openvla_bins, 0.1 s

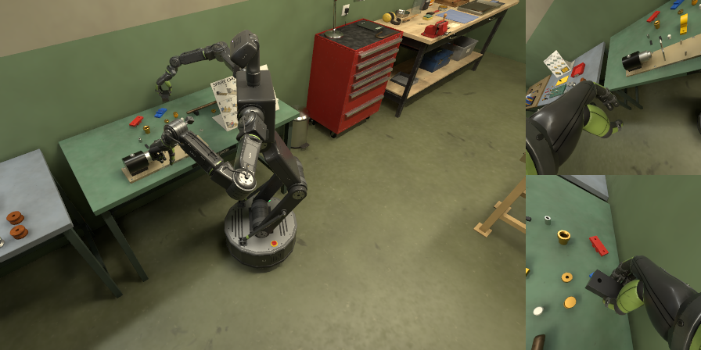R -622 -516 1916, 1 75 66, -98 13 -14, 34, tips 15 23 124, 21 72 126, 4 72 125, -12 72 122, -28 68 109. L -390 -59 1220, 0 71 70, 90 30 -30, 26, tips 15 -26 124, 23 -68 126, 6 -68 125, -10 -40 66, -21 -39 60. Base. Camera 1980, 0 -71 -71

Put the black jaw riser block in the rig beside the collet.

128 128 128 128 128 128 51 128 128 128 128 128 128 128 128 128 128 128 128 128 128 128 128 128 128 128 128 128 71 128 128 128 128 128 128 128 128 128 128 128 128 128 128 128 132 135 133
